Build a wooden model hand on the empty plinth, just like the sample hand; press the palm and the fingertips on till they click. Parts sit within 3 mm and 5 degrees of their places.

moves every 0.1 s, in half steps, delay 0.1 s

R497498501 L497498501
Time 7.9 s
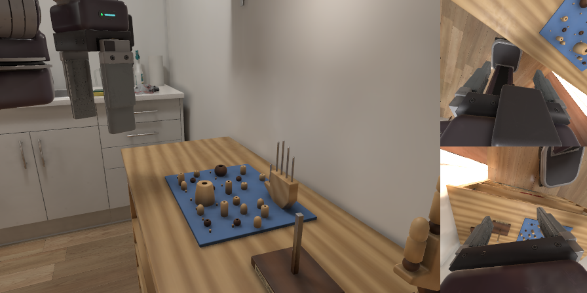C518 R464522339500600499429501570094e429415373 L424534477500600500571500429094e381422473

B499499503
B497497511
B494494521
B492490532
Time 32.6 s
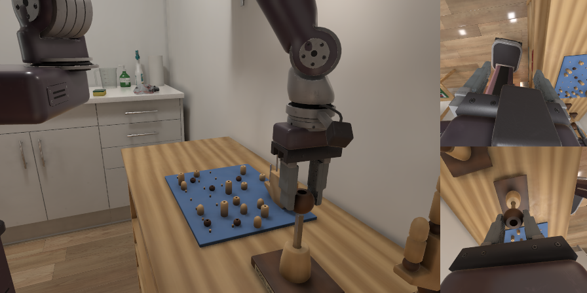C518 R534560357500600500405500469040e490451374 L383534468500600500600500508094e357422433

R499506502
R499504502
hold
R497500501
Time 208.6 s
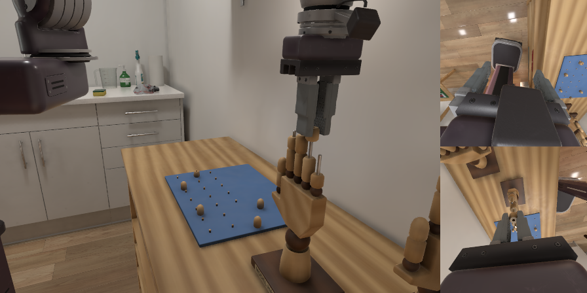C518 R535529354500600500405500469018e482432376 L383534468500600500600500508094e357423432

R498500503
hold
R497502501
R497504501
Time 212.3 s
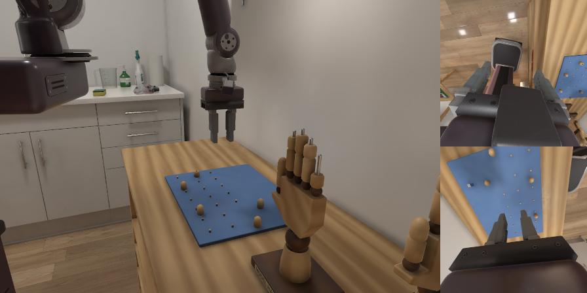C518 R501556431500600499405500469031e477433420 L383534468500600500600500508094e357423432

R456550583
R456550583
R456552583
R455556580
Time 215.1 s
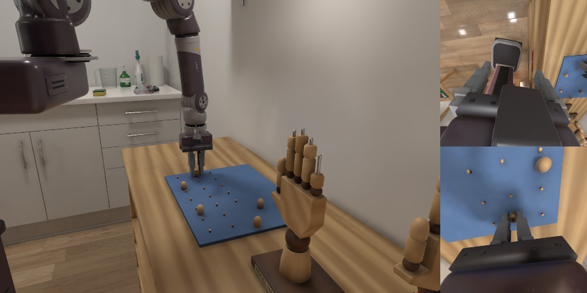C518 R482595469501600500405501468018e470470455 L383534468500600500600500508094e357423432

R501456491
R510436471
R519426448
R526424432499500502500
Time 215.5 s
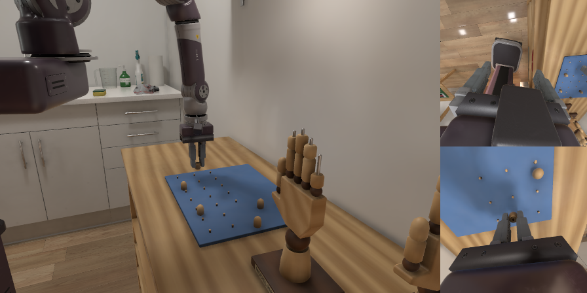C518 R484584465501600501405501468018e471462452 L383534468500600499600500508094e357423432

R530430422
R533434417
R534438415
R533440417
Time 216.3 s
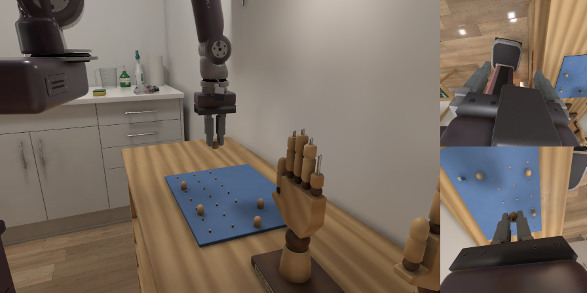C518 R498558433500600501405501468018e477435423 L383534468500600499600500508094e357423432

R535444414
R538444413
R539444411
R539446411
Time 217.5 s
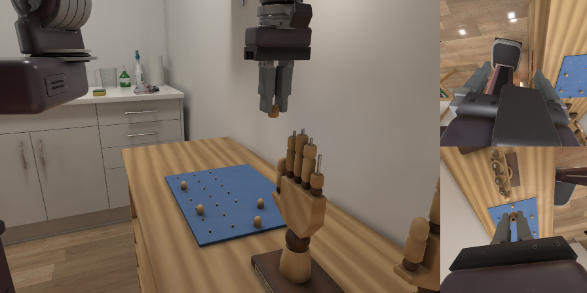C518 R525524373500600501405500469018e474421387 L383534468500600500600500508094e357423432

R544480405
R539506414
R533534429
R521548457
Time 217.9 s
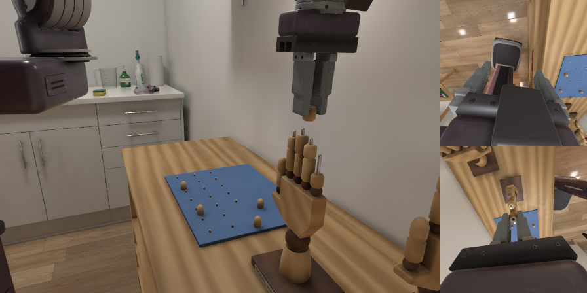C518 R534523354499600501405500469018e479428377 L383534468500600500600500508094e357423432

R508548482
R500528496
hold
hold
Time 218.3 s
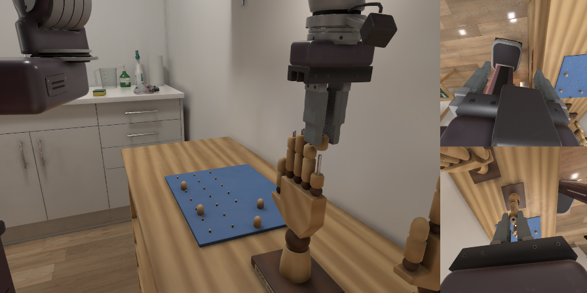C518 R536531350500600500405500468018e483435373 L383534468500600500600500508094e357423432

R497500501
hold
R498504499
R498506499
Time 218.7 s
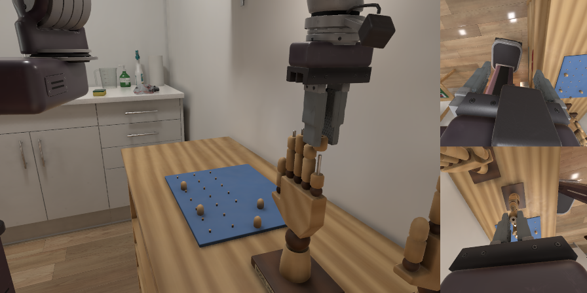C518 R536531350500600500405500469018e483435373 L383534468500600500600500508094e357423432

R497508501
R499506502
R498502503
R496502502
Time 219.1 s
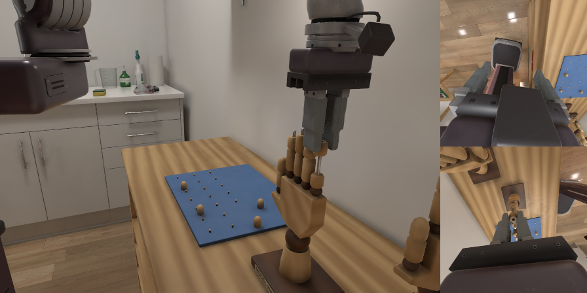C518 R536533349500600500405500469018e484437373 L383534468500600500600500508094e357423432

hold
R497504501
hold
R498502499
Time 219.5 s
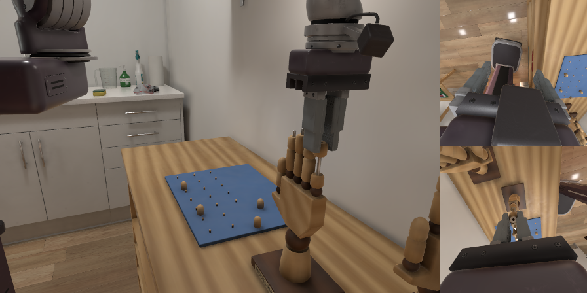C518 R536534349500600500405500468018e484437373 L383534468500600500600500508094e357423432

hold
R497498501
R496500502
R497500505
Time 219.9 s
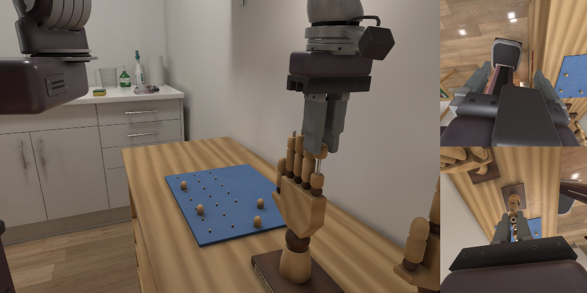C518 R536534349500600500405500469018e484437372 L383534468500600500600500508094e357423432

R498500503
R497502501
R497504501
R497504501
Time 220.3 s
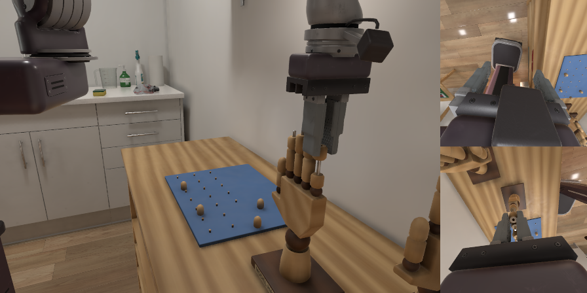C518 R536535349500600500405500469018e484437372 L383534468500600500600500508094e357423432

hold
hold
hold
R497514501
R497526501
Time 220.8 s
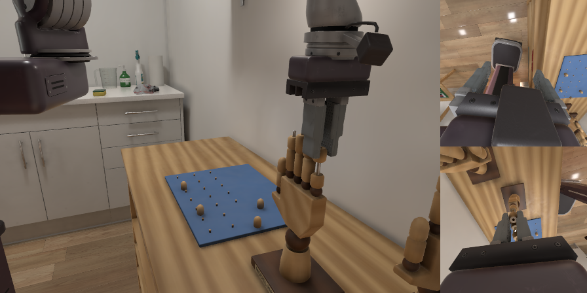C518 R536536349500600500405500469018e484438372 L383534468500600500600500508094e357423432

R497524501
R497516501500500500514
R497508501500500500509
hold
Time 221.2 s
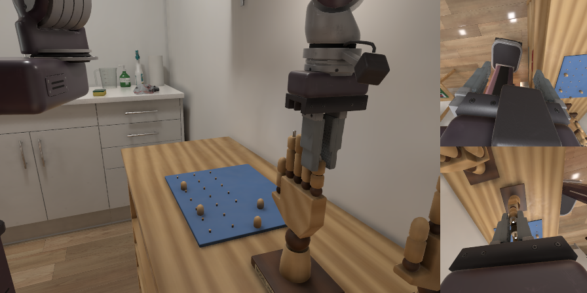C518 R536541349500600500405500469031e486441372 L383534468500600500600500508094e357423432

hold
hold
hold
R497478501
R496454502
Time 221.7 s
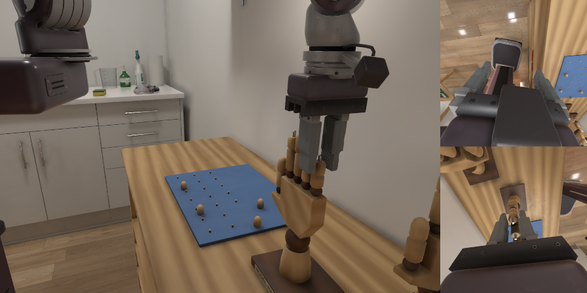C518 R536541349500600500405500469027e486441372 L383534468500600500600500508094e357423432

R492434514
R489428531
R483446560
R478476585
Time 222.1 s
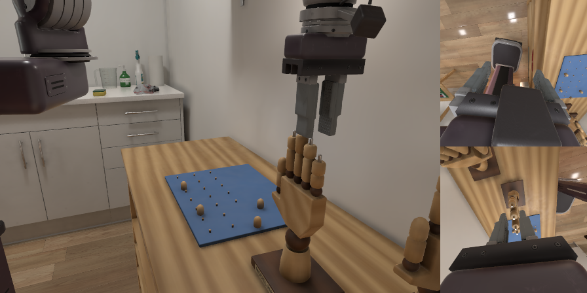C518 R535527354501600500405500469027e482433375 L383534468500600500600500508094e357423432

R475506597
R479528599500500500505
R481542595
R482550594
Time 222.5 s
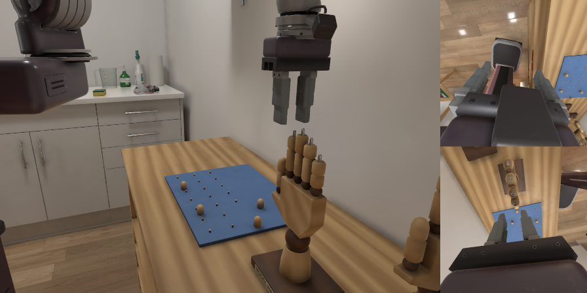C518 R530530374501600499405500469032e479427385 L383534468500600500600500508094e357423432

R485556589
R488562583
R489568582
R491572578
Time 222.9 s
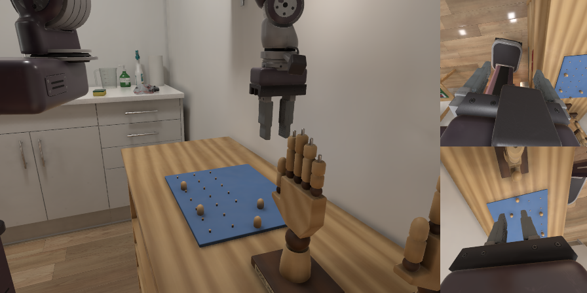C518 R528543393500600499405500469032e483431395 L383534468500600500600500508094e357423432

R492574572
R494580569
R497584563
R498588559
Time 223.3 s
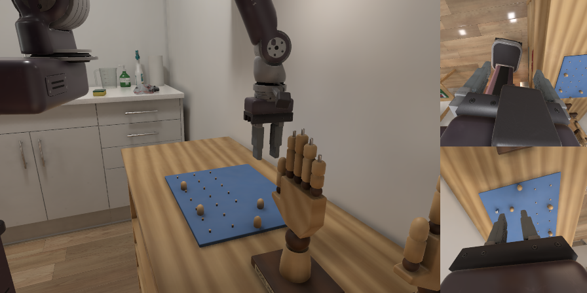C518 R527560409500600499405500469032e489442404 L383534468500600500600500508094e357423432

R497592549
R498592538
R498574522
R497554510
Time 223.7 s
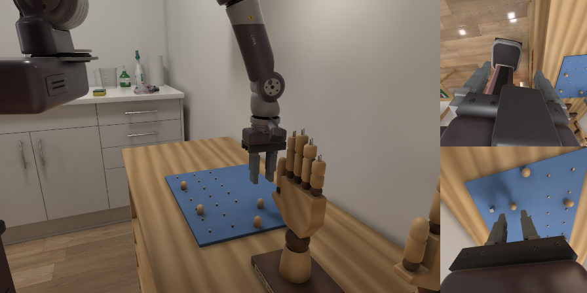C518 R527580419500600500405500468032e494459412 L383534468500600500600500508094e357423432

R499528502
R498508499
hold
R498498499500500500500
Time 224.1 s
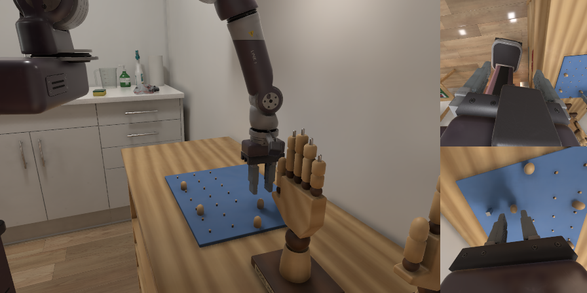C518 R527585420500600500405500468032e496466413 L383534468500600500600500508094e357422432

hold
hold
R498516496
R498532492
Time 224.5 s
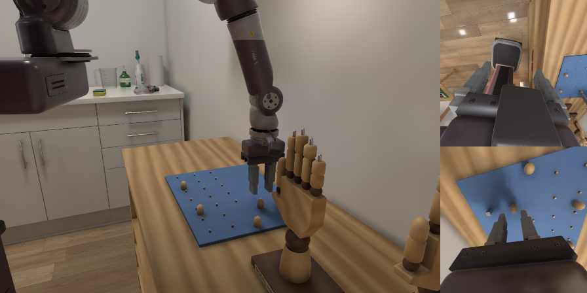C518 R527585420500600500405500468032e496466413 L383534468500600500600500508094e357423432

R500538493
R499536497
R498520499
R498504499
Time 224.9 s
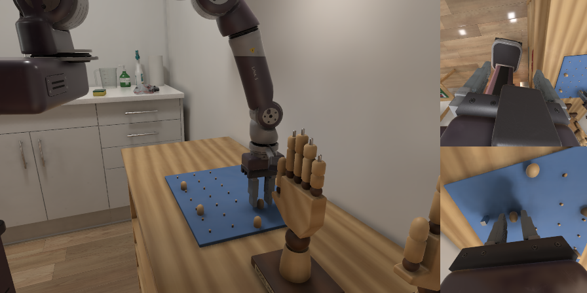C518 R527594419500600500405500468032e497473413 L383534468500600500600500508094e357423432

hold
R498498499500500500469
hold
hold
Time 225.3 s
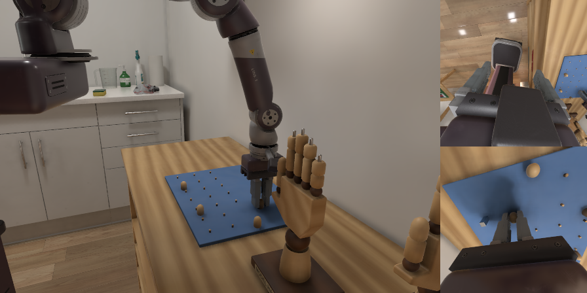C518 R527594419500600500405500468017e497474413 L383534468500600500600500508094e357423432

hold
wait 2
R498478499
R499454497
R504428486
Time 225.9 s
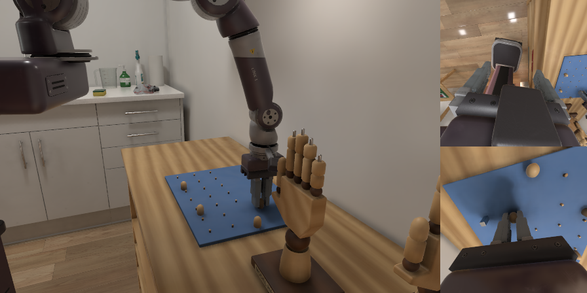C518 R527593419500600500405500468017e497473413 L383534468500600500600500508094e357423432

R509410473
R513406459
R517408447
R520412440
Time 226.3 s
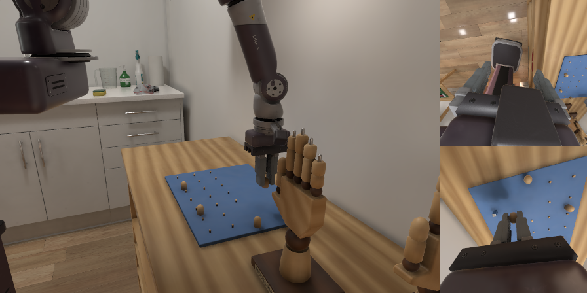C518 R529575413501600500405501468017e495457409 L383534468500600499600500508094e357423432

R521416433
R522418432
R520420426
R520422423
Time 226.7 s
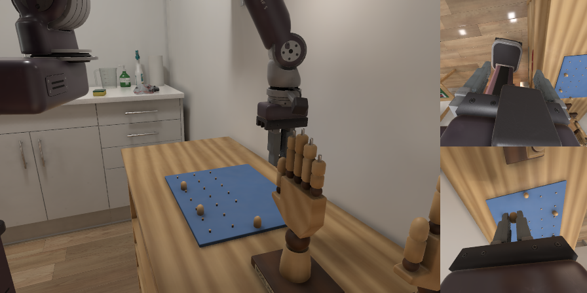C518 R534557400500600500405500468017e491444399 L383534468500600500600500508094e357423432

R518426422500500500500
R517428420
R515430416
R512432414
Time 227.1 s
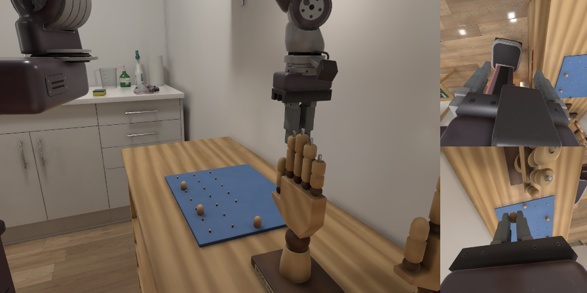C518 R538541383501600501405501469017e487436390 L383534468500600500600500508094e357423432

R508434412
R499440411
R491450409
R482478420
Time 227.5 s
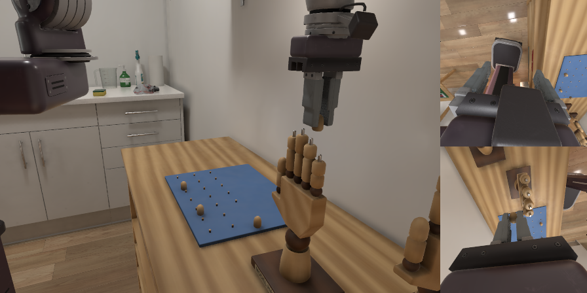C518 R540527364501600500405501468017e484432381 L383534468500600500600500508094e357423432

R478508438
R482532464
R488540486
R493526496
